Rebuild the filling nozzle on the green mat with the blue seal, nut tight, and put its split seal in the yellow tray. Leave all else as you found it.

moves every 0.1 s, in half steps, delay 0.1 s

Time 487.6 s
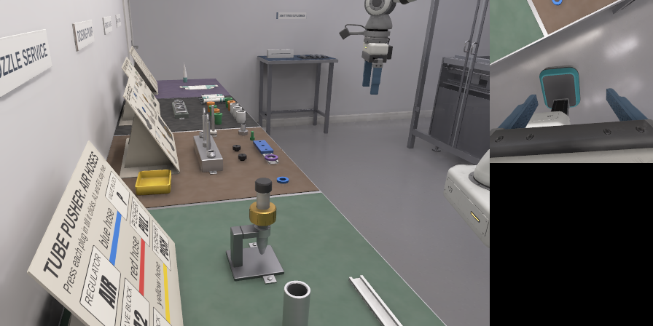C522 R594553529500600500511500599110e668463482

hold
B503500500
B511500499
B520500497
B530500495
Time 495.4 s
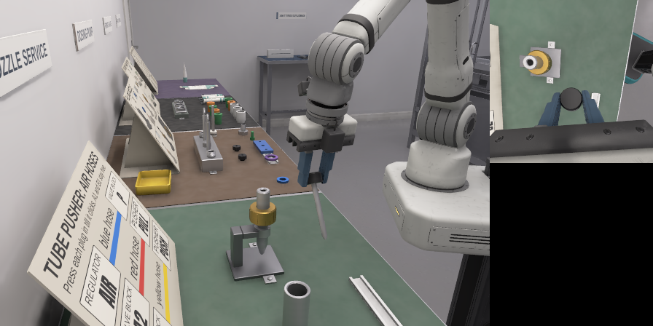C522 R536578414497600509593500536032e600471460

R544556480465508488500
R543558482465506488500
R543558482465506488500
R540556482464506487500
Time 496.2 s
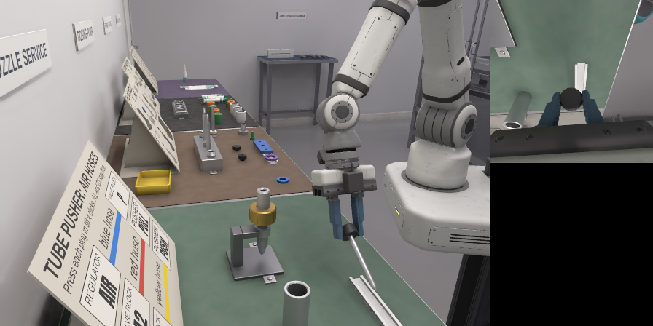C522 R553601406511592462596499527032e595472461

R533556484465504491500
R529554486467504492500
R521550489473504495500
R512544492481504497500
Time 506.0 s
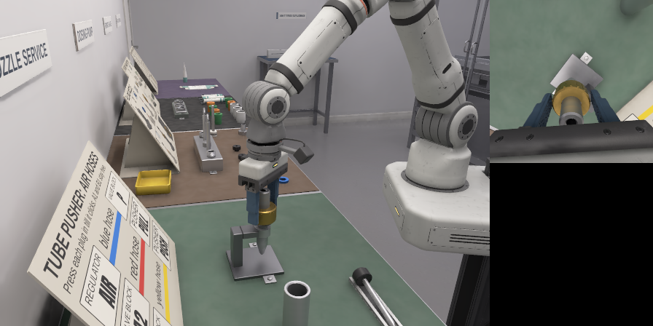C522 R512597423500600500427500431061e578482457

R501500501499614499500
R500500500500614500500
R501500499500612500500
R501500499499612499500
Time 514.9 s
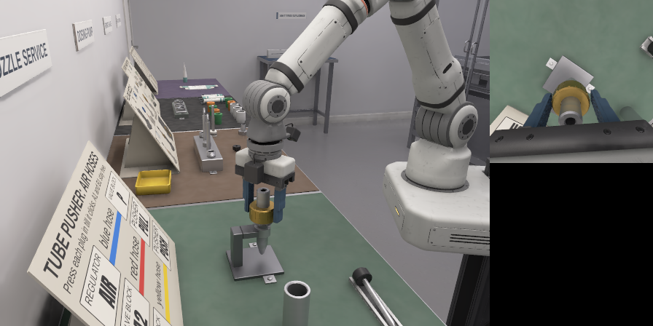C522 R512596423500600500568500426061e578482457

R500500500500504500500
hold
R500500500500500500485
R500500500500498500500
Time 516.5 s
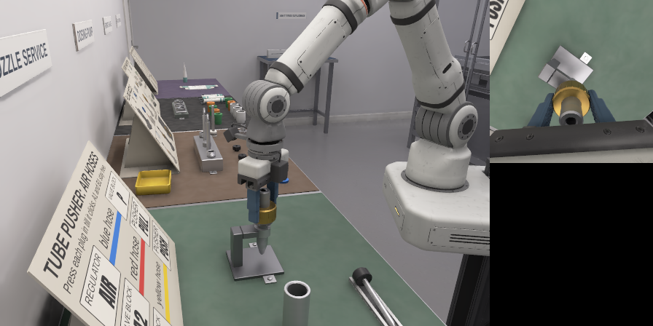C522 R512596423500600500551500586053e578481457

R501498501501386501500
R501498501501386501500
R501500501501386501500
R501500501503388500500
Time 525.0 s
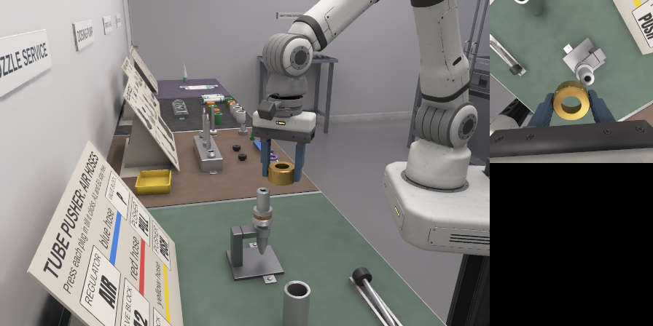C522 R525578425500600500409500542053e596471465

R556580509500528500500
R544588507500528500500
R533594505499530499500
R524596503499530499500
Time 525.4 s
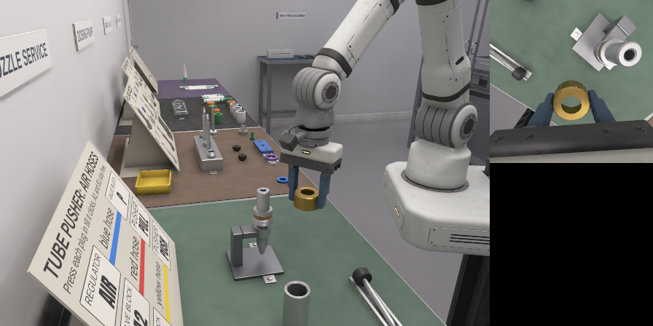C522 R536596427500600500420500560053e593473461

R519596503500528500500
R514590502500526500500
R510574501500520500500
R504556501500512500500
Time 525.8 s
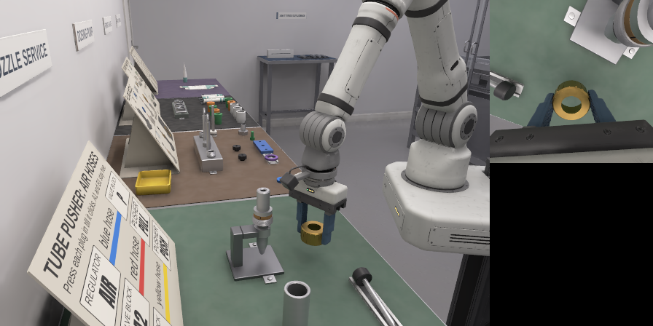C522 R540616427500600500434500575053e582480454

R501536501500506500500
R501524501
R500512500
hold
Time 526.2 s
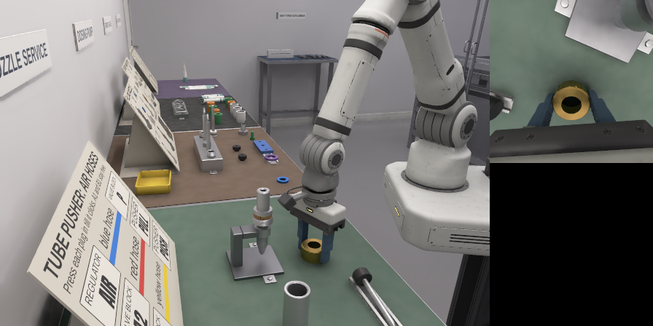C522 R540624427500600500437500578052e579483451

R500502500500500500504
hold
hold
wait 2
R500502500500500500525
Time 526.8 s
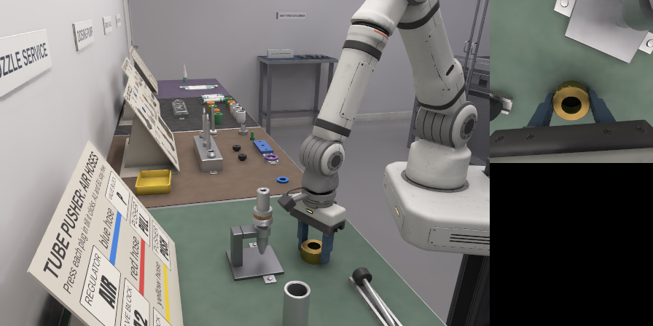C522 R540624427500600500437500578053e579483451

R500500500
hold
R500492500
R500476500
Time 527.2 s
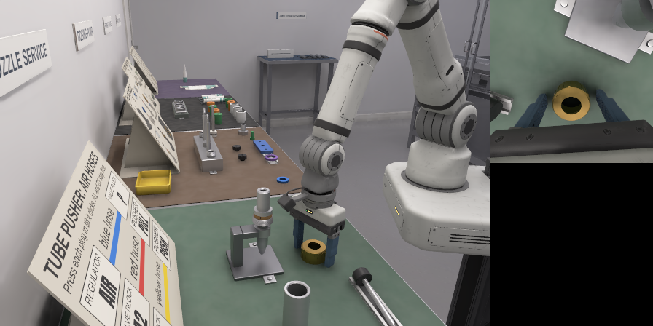C522 R540624427500600500437500578078e579484451

R499454501500498500500
R491432508500490500500
R481416512500480500500
R465406515500472500500
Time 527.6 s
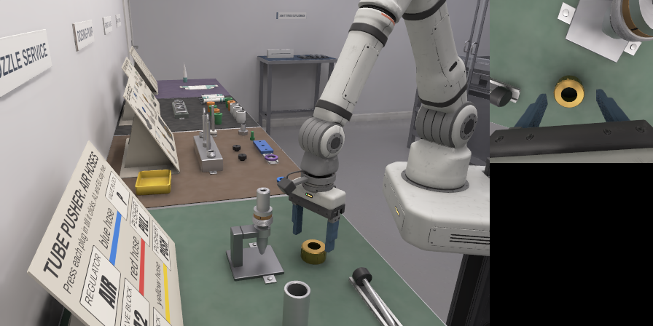C522 R538610428500600500432500573078e586477458

R457404515500468500500
R447406515501466501500
R440410511501464501500
R434414505501464499500
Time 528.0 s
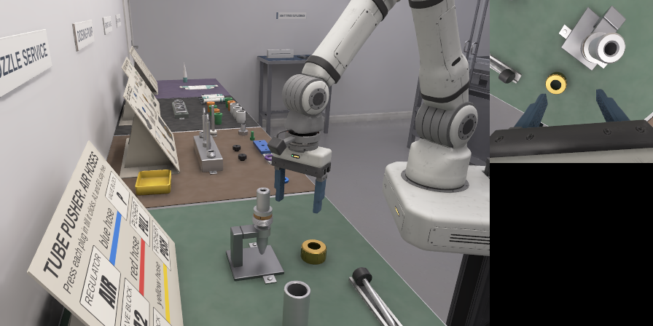C522 R527590431500600500416500554078e592472465

R430422497501466499500
R436440478500470500500
R448462459501474501500
R466494457501482501500
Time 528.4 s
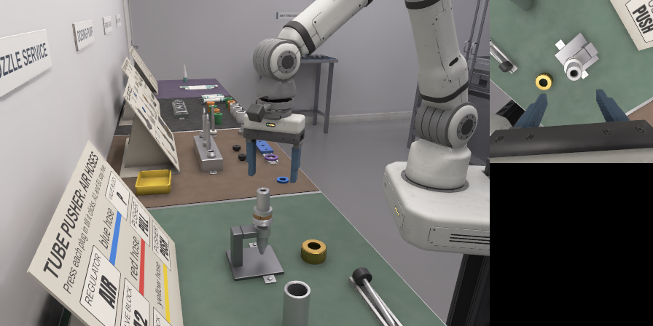C522 R515578429500600500406500535078e590473465

R484516464500490500500
R495516482
R500506494499498501500
hold
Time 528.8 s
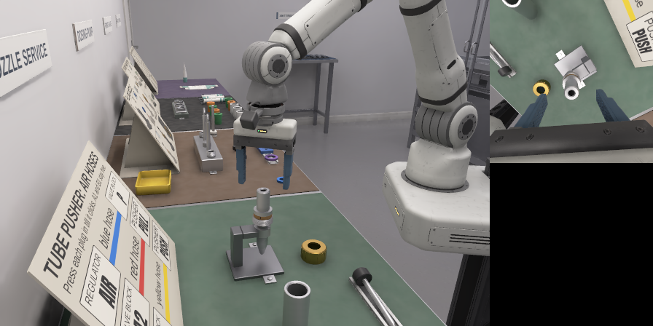C522 R512579423500600500404500529078e585477461

R500500500
R500504500500500500460
R500520500500500500460
R500536500500500500460
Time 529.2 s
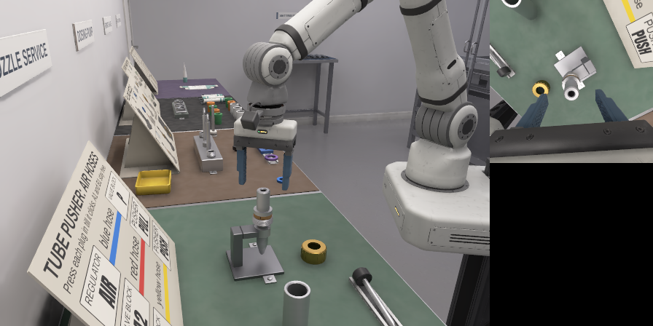C522 R512581423500600500404500528066e585477461

R500542500500500500460
R500536500500500500460
R500520500500500500460
R500506500500500500460
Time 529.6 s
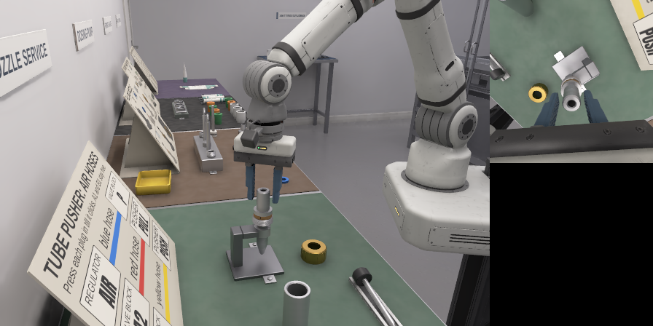C522 R512588423500600500404500528035e582479459

hold
hold
R500480500
R502462504500502500500
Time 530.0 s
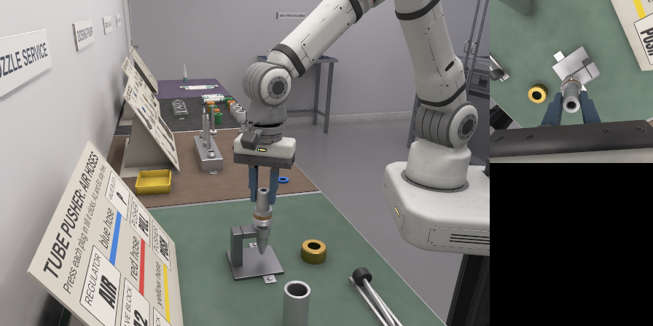C522 R512587423500600500404500528026e582479459

R507452517500506500500
R512460535500512500500
R518488558500520500500
R523520577500528500500
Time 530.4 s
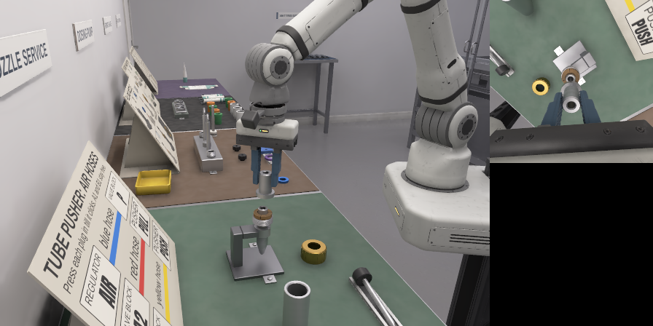C522 R513580428500600500406500534026e586476463

R523550579500534500500
R520568568500536500500
R516582554501536499500
R513590543501536499500
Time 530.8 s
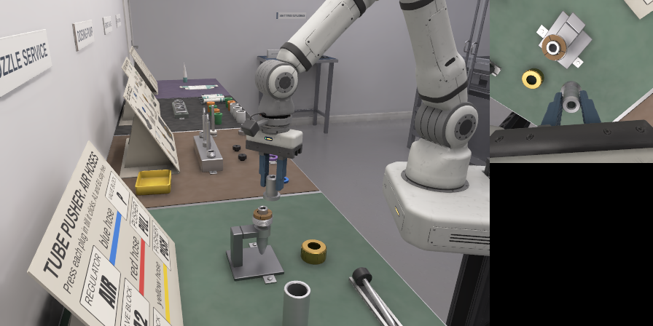C522 R518592443500600499417500556026e587474468

R510596531500534500500
R507592519500532500500
R504576511500524500500
R502558504501514501500
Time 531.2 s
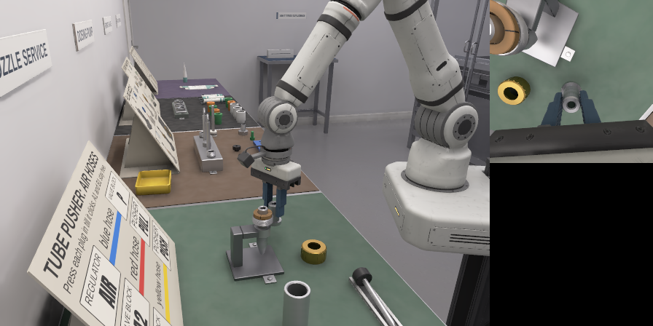C522 R520612449501600500433500575026e577479467

R501538501500506503500
R501524499
R500510500500500500500
R500504500
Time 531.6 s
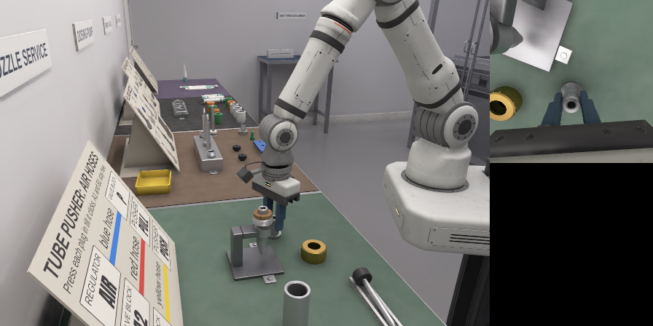C522 R520619449500600500437500577026e571484465

hold
hold
R500504500500500500540
R500502500500500500540
R500500500500500500540
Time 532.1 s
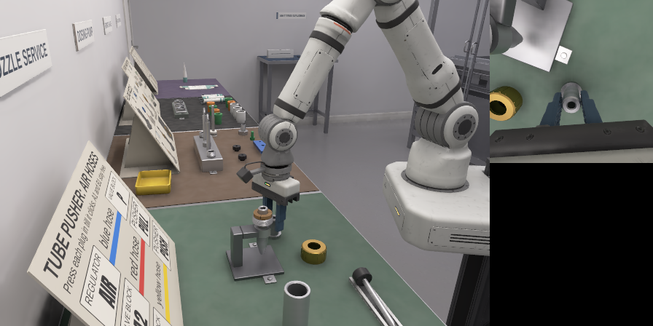C522 R520620449500600500437500577033e571484466

R501492501500500500540
R501476501500500500540
R501458499501500499532
R498446490504494496500
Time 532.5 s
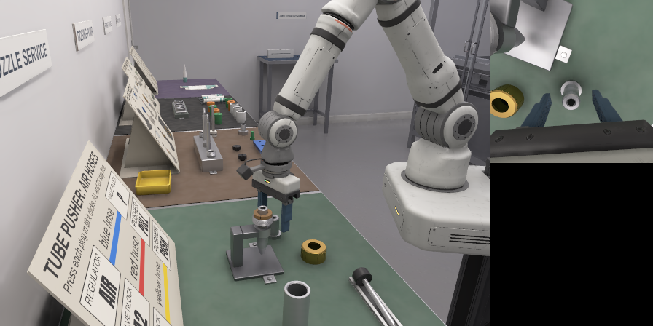C522 R520616450500600500437500577069e573483466

R496444480507486493500
R494448473511478491500
R491450468513474488500
R491452465513472488500
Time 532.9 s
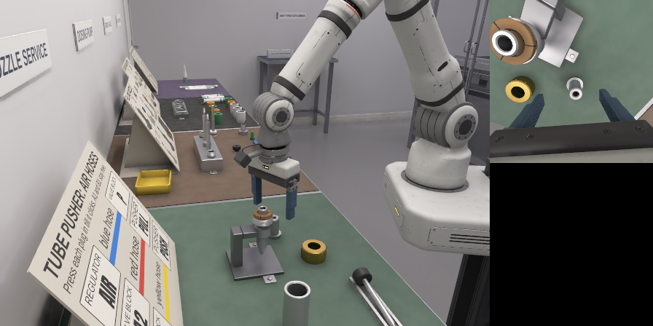C522 R519603444506600507426500568088e578480464

R489456464515470489500
R489458461516470488500
R487460457518472489500
R486462456516472491500
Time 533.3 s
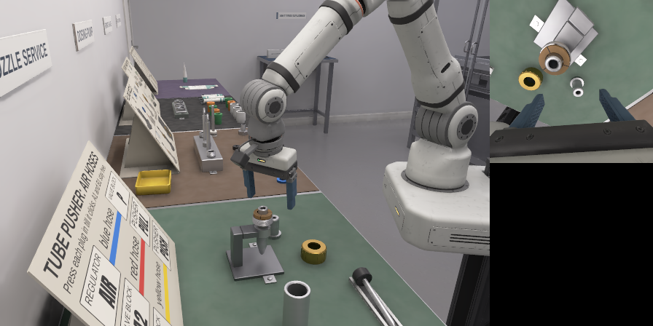C522 R516594436512597521413500550088e577482458

R486464458518472492500
R486468458517474493500
R485476457515476495500
R489494464510484495500
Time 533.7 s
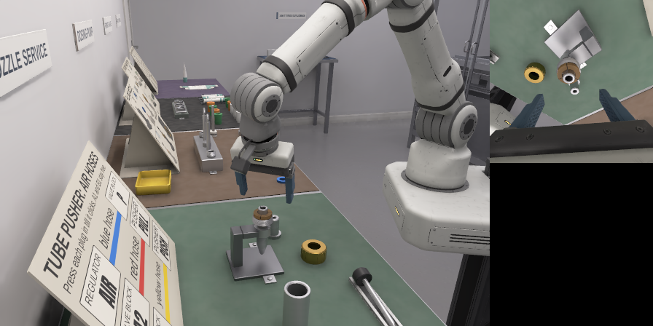C522 R513588428512594533406500534088e576485452

R491508474505490497500
R495510488
hold
hold
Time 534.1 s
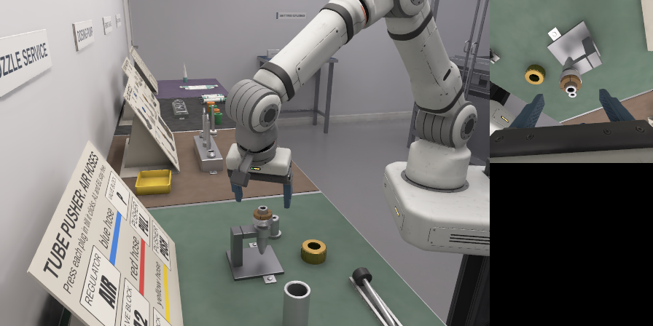C522 R512589423511592537404500528088e574489447

hold
hold
R500514500500500500460
R501528501500500500460
R500532500500500500460
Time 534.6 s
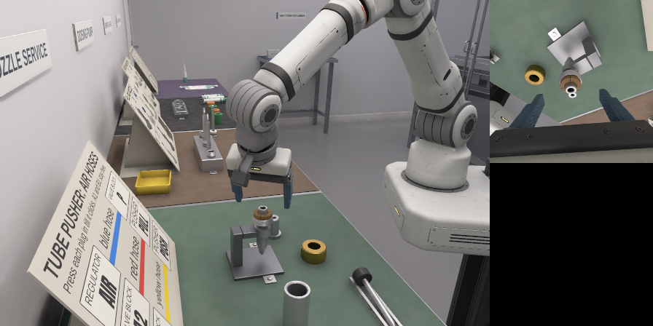C522 R512591423511592537404500528085e573490446

R500524500500500500460
R501514501500500500460
R500506500500500500460
R500500500499500501460
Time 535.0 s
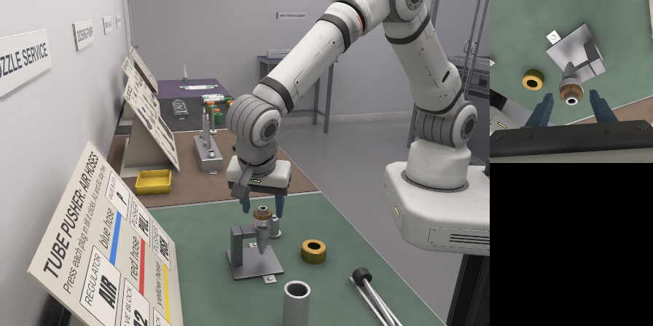C522 R512595423512592537404501528053e572491445

R500498500499500501460
R500498500500500500462
hold
hold
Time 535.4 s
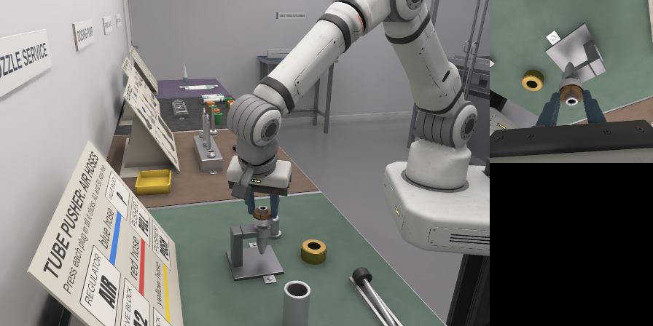C522 R512595423511592537404500528036e572491445

hold
R501474501
R499450501
R487440518500496500500
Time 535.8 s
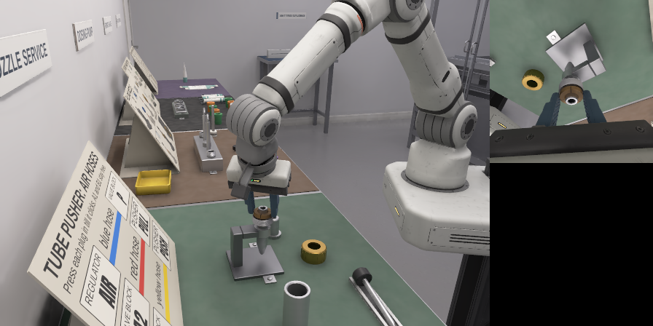C522 R512592423511592537404500528036e573489446

R470446537501492501500
R450462560501488501500
R437476578500484500500
R430490588500482500500
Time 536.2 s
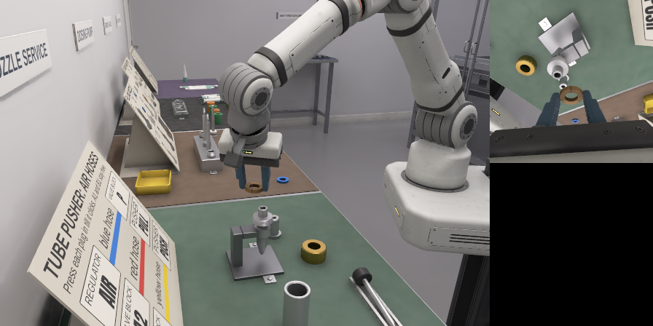C522 R504582433508592538402500522036e572487453

R427498588500482500500
R429506586501482501500
R430508585501482501500
R429510586501482501500
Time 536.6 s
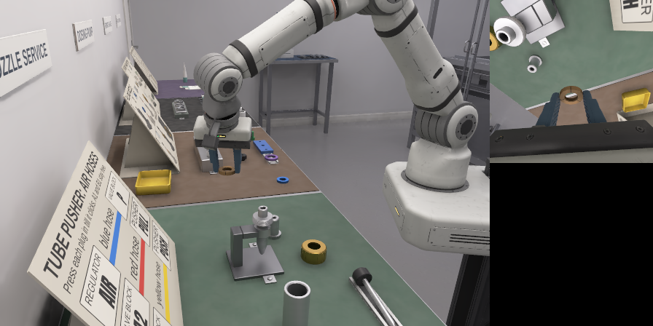C522 R489582452504592538400500509036e566489460

R427514585501482501500
R427518585501482501500
R430520585500482500500
R430520585500482500500
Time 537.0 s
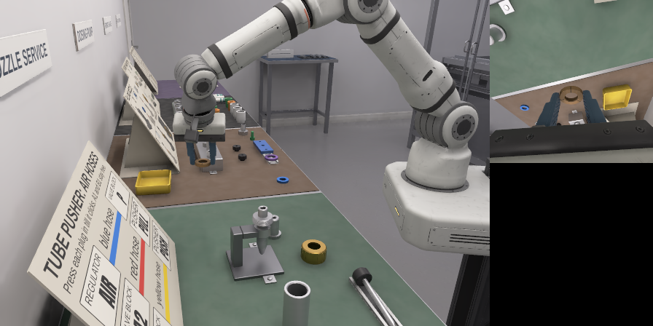C522 R474585470499592539400501496036e558495468

R429522584500482503500
R430526582500482503500
R433530582501482501500
R433532582501484501500
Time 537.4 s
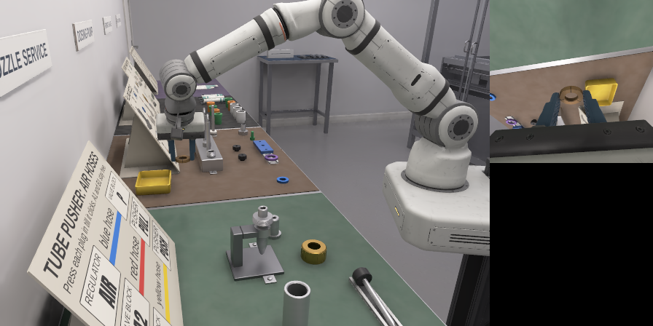C522 R461590486494592538401500484036e551501474

R431534581501484501500
R431538581500482500500
R434544578500482500500
R436552572500482503500
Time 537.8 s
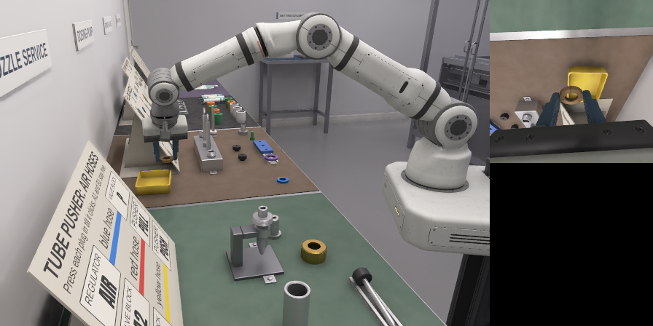C522 R447597504490592537404501472036e542514482

R443556564500484503500
R459554546500488503500
R476548527501492501500
R491526508
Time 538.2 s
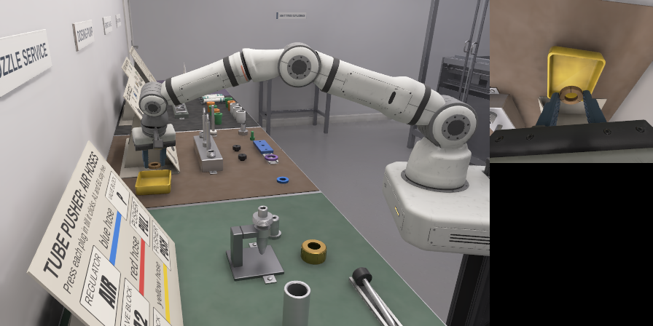C522 R436608517485592536408500461036e535531490

hold
R501500499
hold
R500504500
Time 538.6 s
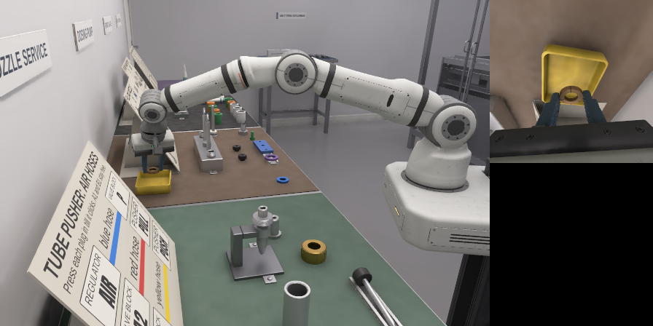C522 R435612519484592536408500460036e534534490

R500518500
R501534501
R500544503
R500540503
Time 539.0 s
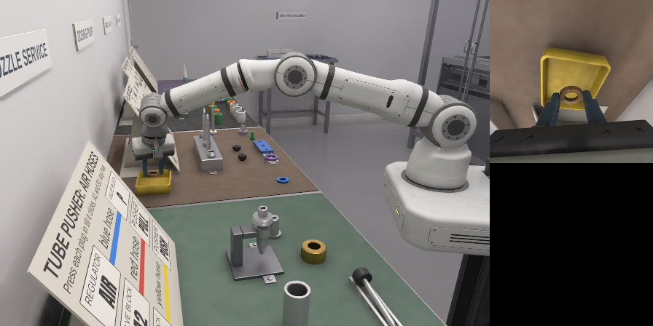C522 R435616519485592536408500460036e533536491

R500532503
R501520501
R501510501
hold
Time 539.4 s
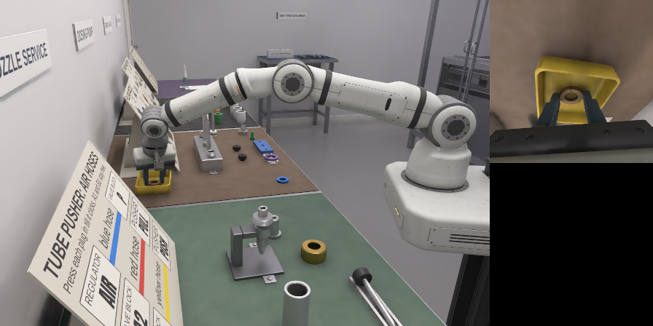C522 R435623519484592536408500460036e532539491

R500500500
hold
R501500499500500500516
R501498499
hold
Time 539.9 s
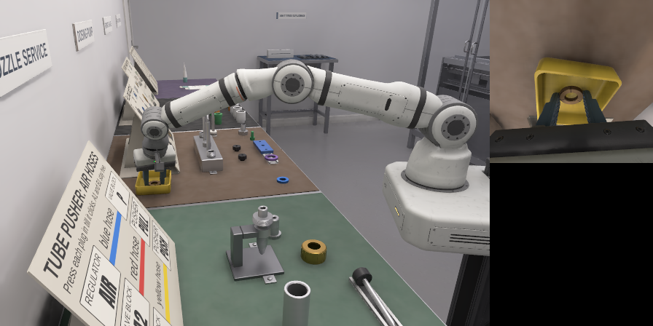C522 R435623519484592536408500460037e532540491

R500496500
R500492500
R500468500
R504442501
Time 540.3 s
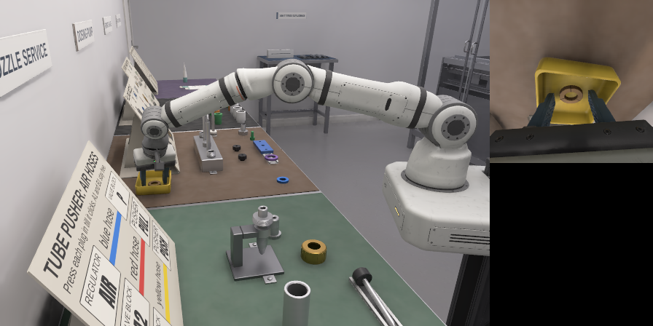C522 R435623519484592536408500460052e532539491

R524426506496506499500
R547426510491512498500
R575438515490518496500
R596454515490520496500
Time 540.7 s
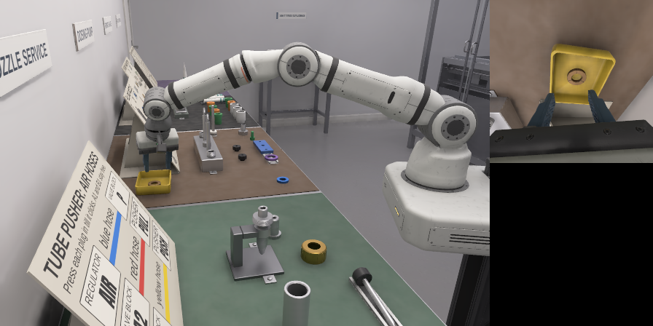C522 R439609520486593534407500464052e536527492

R608468513488522495500
R614476510488522495500
R615486509487522497500
R615490506487522497500
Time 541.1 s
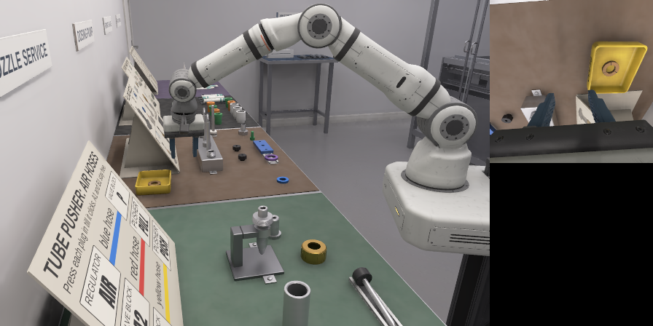C522 R464601523494596527402499480052e552500495

R614496507487522497500
R614500507487522497500
R614504507487522497500
R615508506487522499500
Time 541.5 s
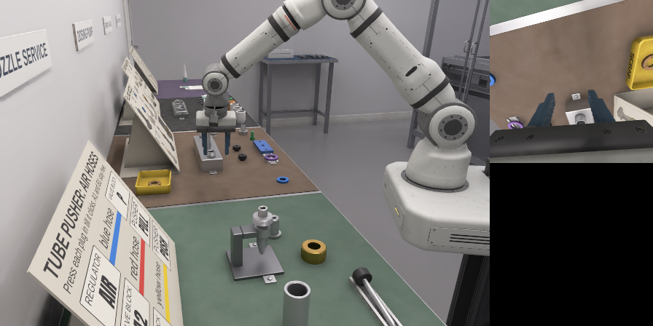C522 R488600524499598519400500496052e565487498

R612514506487520499500
R611518507487520499500
R608524508487522499500
R607532509487522499500
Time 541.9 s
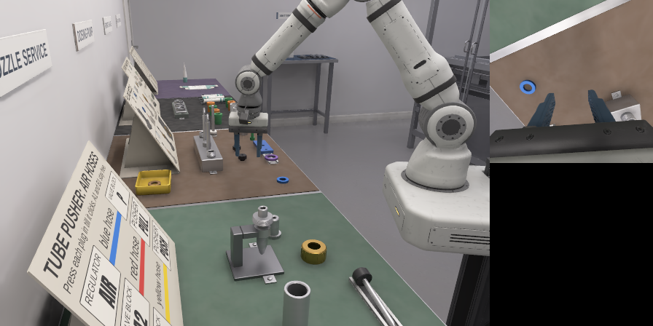C522 R512603525500600510401499512052e577479501

R598544510489520501500
R586554512490518502500
R559556509492514501500
R533548505494508500500
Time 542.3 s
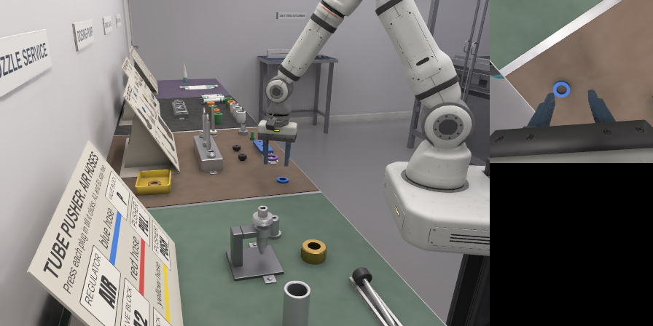C522 R530612527500600502403499524052e581478504

R513528501
hold
hold
R500500500
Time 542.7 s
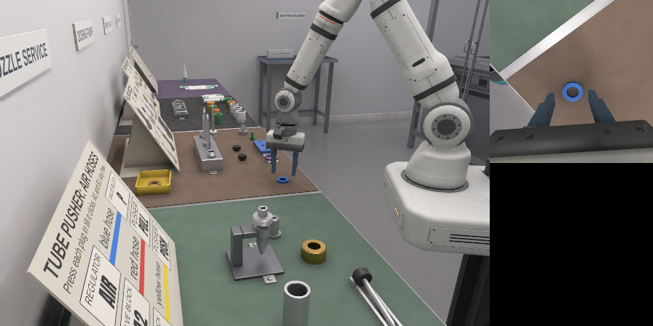C522 R534618528500600500404500528052e579480507

R499502501500502500497
R497514503
R499526504500500500500
R497530503500500500497
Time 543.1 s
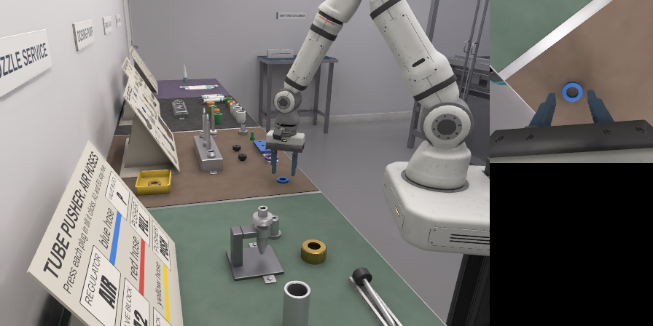C522 R534619528500600500404500529049e578480508

R499524501500500500500
R500514500500500500497
hold
R500500500500500500497
